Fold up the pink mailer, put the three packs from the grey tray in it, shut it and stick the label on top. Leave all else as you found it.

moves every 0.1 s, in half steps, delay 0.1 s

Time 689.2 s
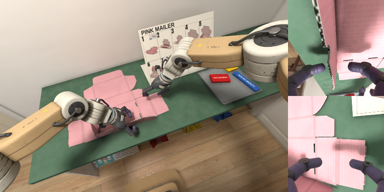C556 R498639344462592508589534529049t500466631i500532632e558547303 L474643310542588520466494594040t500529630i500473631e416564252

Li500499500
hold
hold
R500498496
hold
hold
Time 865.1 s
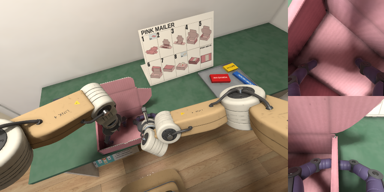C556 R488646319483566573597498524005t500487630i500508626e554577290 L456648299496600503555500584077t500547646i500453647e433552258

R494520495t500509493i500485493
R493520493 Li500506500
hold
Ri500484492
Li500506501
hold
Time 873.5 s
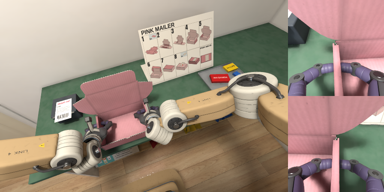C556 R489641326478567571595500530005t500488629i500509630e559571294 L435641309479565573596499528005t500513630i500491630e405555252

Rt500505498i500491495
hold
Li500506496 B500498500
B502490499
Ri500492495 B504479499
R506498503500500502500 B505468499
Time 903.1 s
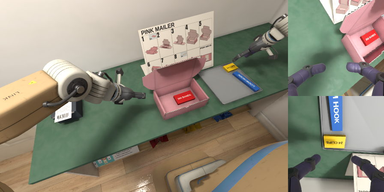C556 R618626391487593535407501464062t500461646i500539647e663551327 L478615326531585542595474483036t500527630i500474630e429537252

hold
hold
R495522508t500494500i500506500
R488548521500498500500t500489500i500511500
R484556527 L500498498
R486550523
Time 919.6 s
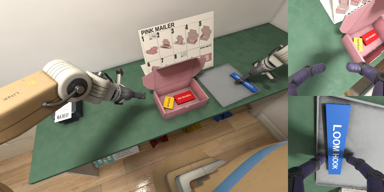C556 R622648372483595528414500449040t500471646i500528646e671557320 L478615326531585542595474483036t500527630i500474630e429537252

hold
R502504496t500511500i500489500
hold
Rt500512500i500488500
Rt500502499i500497499
Rt500507497i500489496
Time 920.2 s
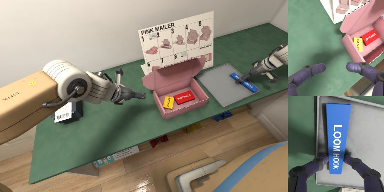C556 R622648372484594528414501449027t500478647i500522647e671557320 L478615326531585542595474483036t500527630i500474630e429537252

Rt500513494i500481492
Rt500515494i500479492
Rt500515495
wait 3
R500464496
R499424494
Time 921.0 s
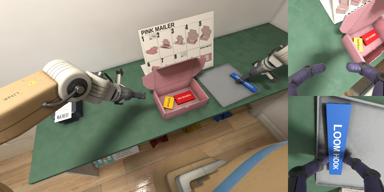C556 R622648372484594528414501449024t500479645i500520645e671557320 L478615326531585542595474483036t500527630i500474630e429537252

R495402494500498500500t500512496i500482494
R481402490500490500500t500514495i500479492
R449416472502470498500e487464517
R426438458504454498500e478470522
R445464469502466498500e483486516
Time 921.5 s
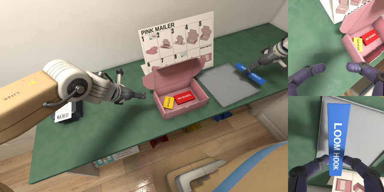C556 R617626369481594527420501440024t500480645i500520646e673548321 L478615326531585542595474483036t500527630i500474630e429537252

hold
R498496496t500512496i500483494
Rt500507498i500489497
R494494495500496500500t500505499i500492498
R454486478502476500500
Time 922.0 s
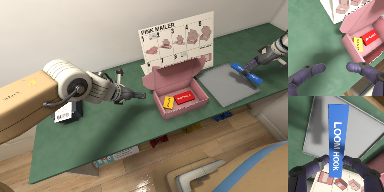C556 R610622366478594525430503429025t500479646i500520646e671546323 L478615326531585542595474483036t500527630i500474630e429537252

R410480458504456498500t500506498
R391478449506448497500
R389478449506446497500
R389480449504448496500
R387482450504450496500e403474535
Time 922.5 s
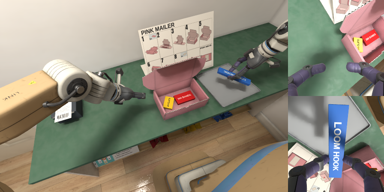C556 R587618356471594519462507408025t500479646i500521646e658546330 L478615326531585542595474483036t500527630i500474630e429537252

R390486455504456498500e400470527
R394490461504462500500t500507498i500490497
R392494463502466500500t500506498i500491497
R391498465502470500500t500507498i500490497
R391500467504472500500
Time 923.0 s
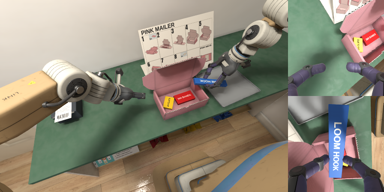C556 R556615344469594509501510401025t500479646i500521646e630541336 L478615326531585542595474483036t500527630i500474630e429537252

R395504473504474500500t500509497i500488496
R414524483502478500500t500510496i500485495
R439548493502486500500t500512496i500483494
R468564501t500513495i500481493
R491570509502498502500t500514495i500479492
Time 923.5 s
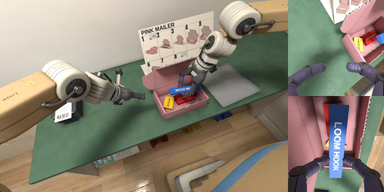C556 R529622339469595503524511404025t500480645i500521646e604544331 L478615326531585542595474483036t500527630i500474630e429537252

R499568510
R503556506
R504542504
R506532501
R506530499t500509497i500485495
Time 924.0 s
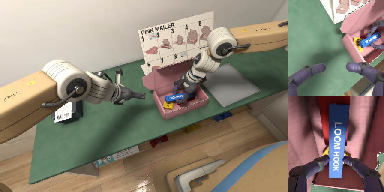C556 R527638341468595503525512404024t500480645i500521646e599553328 L478615326531585542595474483036t500527630i500474630e429537252

R504526500t500505498i500491497
R502514500
hold
Rt500508498
Rt500510497i500489497
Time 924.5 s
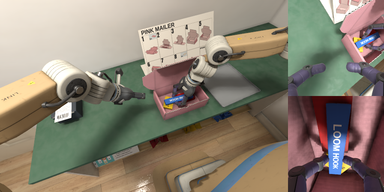C556 R527644341468595504525512404025t500478646i500520646e599556326 L478615326531585542595474483036t500527630i500474630e429537252

Rt500508498i500491498
Rt500502499i500497499
Rt500498500i500501500
Rt500496500i500503500
Rt500495500i500505500
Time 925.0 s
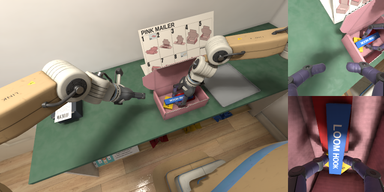C556 R527644341468595504525512404027t500477646i500521646e599557326 L478615326531585542595474483036t500527630i500474630e429537252

R504498498t500494500i500507500
Rt500496500i500505501
hold
hold
Ri500501500
hold
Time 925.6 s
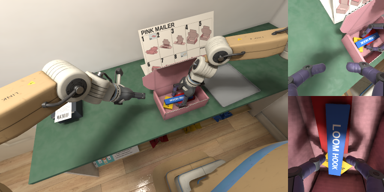C556 R527644341468595504525512404041t500471646i500529647e599557326 L478615326531585542595474483036t500527630i500474630e429537252

hold
hold
R504496498
R506496499
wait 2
R504498498
hold
R504490498
R505454494
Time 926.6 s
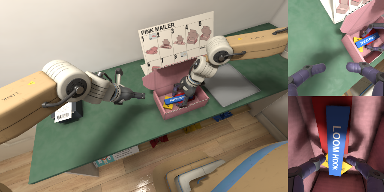C556 R528644341468595504525512404041t500471646i500529647e599557327 L478615326531585542595474483036t500527630i500474630e429537252

R509420491
R522408494502496500500
R540408497504490500500
R574428502508480499500
R603452509512472499500
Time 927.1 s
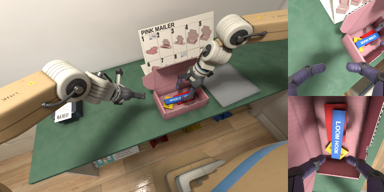C556 R532626340468595505528515405041t500471646i500529647e607546332 L478615326531585542595474483036t500527630i500474630e429537252

R620466516516466499500
R626474519518462496500
R630476519516462497500
R632476519518460496500
R616482522524448498500
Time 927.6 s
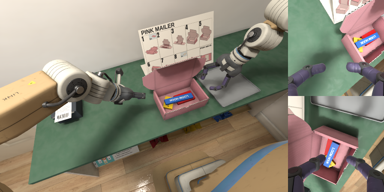C556 R563616344467594510555528421041t500471646i500529647e639540336 L478615326531585542595474483036t500527630i500474630e429537252

R593488526530434497500
R561492529536426497500
R532496527538424497500e539492483
R514500525538424497500
R504500526538422497500
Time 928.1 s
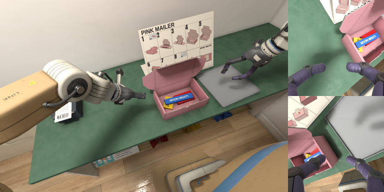C556 R584614352461591515588542478041t500471646i500529647e662537328 L478615326531585542595474483036t500527630i500474630e429537252

R500500526538422499500
R498500526538422499500
R496500524538422499500
R494500525536428499500
R497500514524456500500
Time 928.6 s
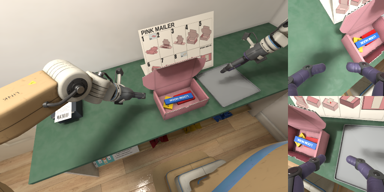C556 R584614359452586514576533556041t500471646i500529647e665538327 L478615326531585542595474483036t500527630i500474630e429537252

hold
R502498498502498500500
hold
hold
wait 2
R498496496
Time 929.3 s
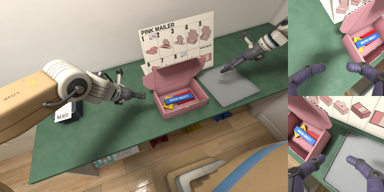C556 R584615362449585513563526573041t500471646i500529647e665538327 L478615326531585542595474483036t500527630i500474630e429537252

hold
hold
R500498498
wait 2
Rt500498501i500502501
Rt500487504i500513503
Rt500472504i500529503
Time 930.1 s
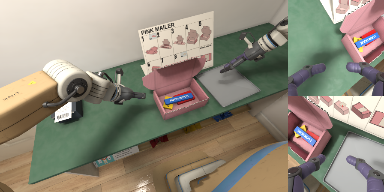C556 R583615361449585514563526573044t500470646i500530647e665538327 L478615326531585542595474483036t500527630i500474630e429537252

Rt500460500i500536501
Rt500468497i500534497
Ri500521496
Rt500493497
hold
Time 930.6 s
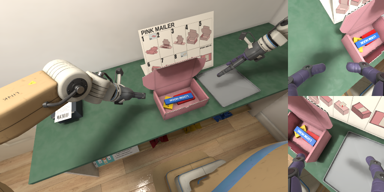C556 R583615361449585514563526573126t500427647i500572647e665538327 L478615326531585542595474483036t500527630i500474630e429537252

hold
R486496501500498500500t500512500i500488500 L509498511500504500500t500505500i500495500
R470496507500494500500t500513500 L518498525500506500500
R465498511500494500500t500512500i500489500 L523498530500506500500
R465496511500494500500t500508499i500490499 L523498528502506500500
